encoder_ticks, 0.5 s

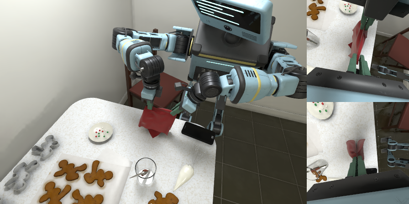R joints 146 54 -99 105 104 -94 -40, 510 -284 157, 0 0 -100, -100 -2 0, 3. L joints 142 0 -98 78 -64 55 -16, 511 -175 161, 1 -52 -85, -100 -1 0, 10. Torso joints 276. Camera 1030 -127 722, -68 -19 -70, -30 95 4
3708,2659,919,3242,3226,977,1590,3,3659,2052,932,2935,1320,2678,1861,10,276

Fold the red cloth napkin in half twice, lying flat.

3732,2672,932,3263,3248,947,1604,0,3690,2065,935,2971,1340,2668,1884,6,276
